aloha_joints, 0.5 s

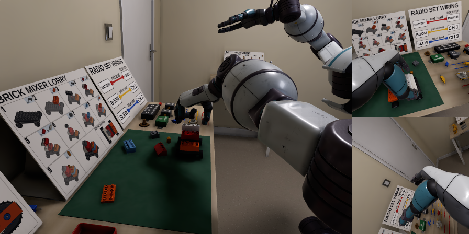R joints 112 120 -35 143 -115 75 -23, 482 -539 450, 97 7 -25, 1 -98 -22, 119, tips 21 -14 152, 30 130 154, 6 130 155. L joints 124 19 -83 112 54 -73 96, 672 -235 108, -7 -39 -92, -99 17 0, 47, tips 21 -11 153, 21 -103 155, 9 -54 89. Torso joints 267. Base. Camera 825 539 414, -11 -93 -35, -99 11 4
[2.169, 0.324, -1.457, 1.957, 0.938, -1.268, 1.668, 0.40, 0.021, -0.011, 0.153, 0.021, -0.103, 0.155, 0.009, -0.054, 0.089, 1.954, 2.089, -0.617, 2.491, -2.007, 1.317, -0.404, 1.00, 0.021, -0.014, 0.152, 0.030, 0.130, 0.154, 0.006, 0.130, 0.155, 0.267, 0.000, 0.000, 0.000]

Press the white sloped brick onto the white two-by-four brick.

[2.185, 0.358, -1.452, 2.067, 0.946, -1.306, 1.720, 0.38, 0.021, -0.013, 0.153, 0.021, -0.103, 0.155, 0.009, -0.054, 0.092, 1.954, 2.089, -0.620, 2.490, -2.008, 1.316, -0.404, 1.00, 0.021, -0.014, 0.152, 0.030, 0.130, 0.154, 0.006, 0.130, 0.155, 0.268, 0.000, 0.000, 0.000]
